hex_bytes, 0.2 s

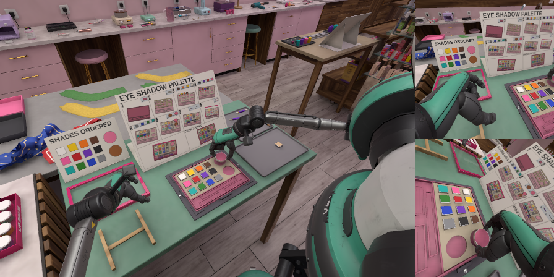R 69 613 602, 0 100 0, -98 0 20, 26, tips 15 18 124, 15 74 125, 6 44 67, -10 41 59, -21 41 54. L -189 551 392, 46 82 34, 60 0 -80, 45, tips 15 -6 124, 15 -87 126, 6 -44 74, -10 -40 66, -22 -39 59. Base. Camera 658, 2 66 75, 100 -3 0

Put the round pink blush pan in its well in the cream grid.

80980B85B80F8057FAE0E800800800800800800800800800800800800800800800800800800800800800894800800800800800800800800800800800800800800800800800800
